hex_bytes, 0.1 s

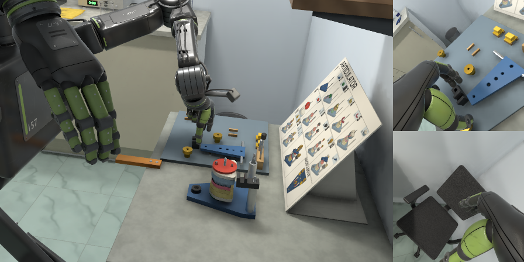R -128 266 457, 0 100 0, 73 0 -68, 96, tips 15 -12 123, 21 106 124, 4 106 125, -13 107 122, -28 104 102. L 56 571 994, 1 100 0, -27 0 -96, 60, tips 15 -9 124, 23 -84 125, 6 -85 125, -10 -40 66, -21 -39 59. Base. Camera 645, 3 49 87, 100 -7 0

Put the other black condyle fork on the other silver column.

8037FB7FE8008008000008008008008008008008008008008008008008008008007B277F8327F68077445E5800800800800800800800800800800800800800800800800800800
